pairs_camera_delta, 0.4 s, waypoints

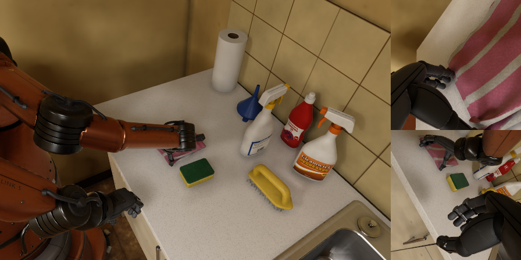R -170 194 659, -8 68 73, 65 -52 55, 27, tips 13 19 105, 18 59 105, 3 59 105, -11 59 102. L -113 76 957, -12 67 73, 64 61 -46, 81, tips 12 15 100, 17 -92 103, 3 -91 104, -11 -87 101. Camera 768, 8 -68 -73

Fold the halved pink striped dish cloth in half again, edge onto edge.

R: position x=+1 y=+0 z=+1 rotation rx=+0.0 ry=+0.0 rz=+0.0 grip=+1 thumb thumb_x=+0 thumb_y=-1 thumb_z=+0 index index_x=+0 index_y=+1 index_z=+0 middle middle_x=+0 middle_y=+1 middle_z=+0 ring ring_x=+0 ring_y=+0 ring_z=+0 | L: position x=+1 y=+4 z=+5 rotation rx=-0.7 ry=+1.8 rz=+1.5 thumb thumb_x=-2 thumb_y=+8 thumb_z=-5 index index_x=+1 index_y=-10 index_z=-7 middle middle_x=+0 middle_y=-10 middle_z=-6 ring ring_x=+0 ring_y=-15 ring_z=-6
